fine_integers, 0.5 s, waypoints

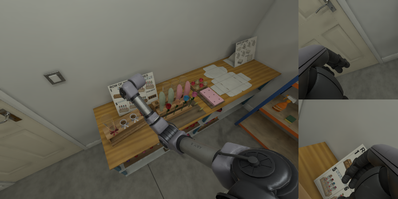R 648 -316 333, -2 -1 -100, 100 9 -2, 22, tips 15 28 125, 22 66 125, 5 66 125, -11 40 66, -27 37 59. L 476 359 253, 0 0 -100, -100 0 0, 96, tips 15 12 123, 26 -105 124, 5 -106 125, -16 -106 122, -40 -102 103. Base. Head -48 52. Camera 210 -56 944, 41 -46 -79, -74 -67 0
64809,-31635,33275,-21124,-23164,408,2229,1505,2833,12455,2214,6568,12512,500,6554,12545,-1132,4022,6605,-2702,3749,5933,47556,35887,25312,22208,-22209,20,9600,1502,1197,12309,2592,-10542,12444,500,-10619,12530,-1612,-10633,12168,-3972,-10202,10319,0,0,0,-8392,9084

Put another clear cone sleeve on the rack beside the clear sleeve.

60929,-51083,33539,-21737,-22526,422,2277,1510,2834,12459,2194,6564,12513,500,6593,12543,-1141,4023,6551,-2705,3747,5942,47571,35877,25316,22219,-22206,-5,9600,1500,1195,12310,2592,-10540,12445,500,-10617,12531,-1612,-10633,12168,-3972,-10201,10319,8,25,0,-8383,9084
